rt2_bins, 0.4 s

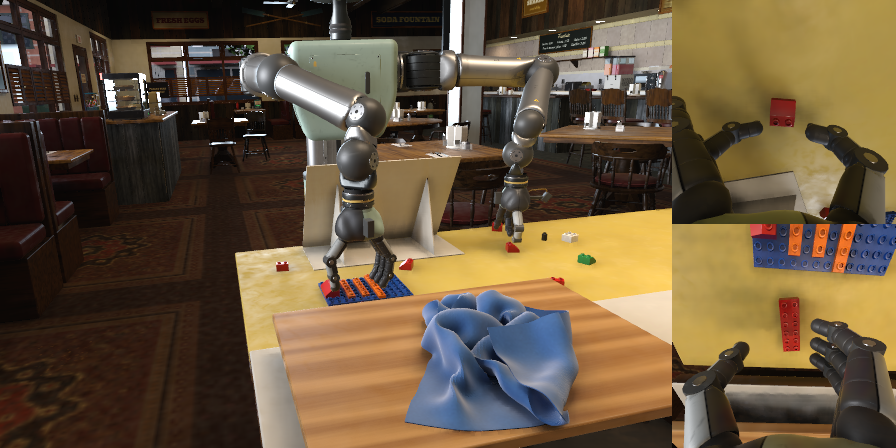R 665 -57 91, -1 0 -100, -22 97 0, 72, tips 0 -51 145, 23 38 146, 0 38 146, -23 38 146. L 320 426 36, 0 0 -100, 97 -23 0, 44, tips 0 32 129, 23 -103 129, 0 -30 131, -23 -100 132. Base. Camera 1564 -204 450, -96 11 -26, 12 99 -3

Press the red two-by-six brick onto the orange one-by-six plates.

0 136 138 104 128 128 128 152 128 136 128 128 127 128 128 127 128 128 127 128 128 128 128 128 128 128 165 128 128 128 128 128 128 128 128 128 128 128 128 128 128 128
